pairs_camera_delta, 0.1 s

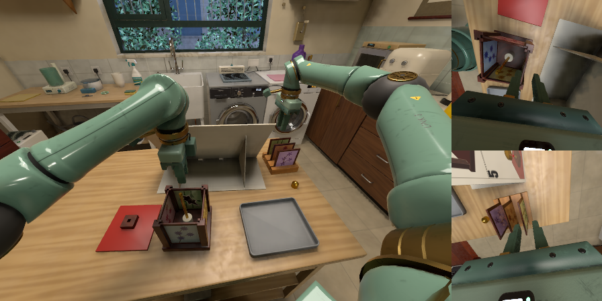R 233 -104 661, -2 79 61, -16 -60 78, 24. L -117 66 432, -1 78 62, -3 -62 78, 24. Base. Head -31 38. Camera 502, 0 -79 -62

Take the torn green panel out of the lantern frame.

R: position x=+0 y=+11 z=+8 rotation rx=+0.2 ry=+0.2 rz=+0.2 | L: position x=+0 y=+0 z=+0 | base forward=+0 left=+0 turn_left=+0.0
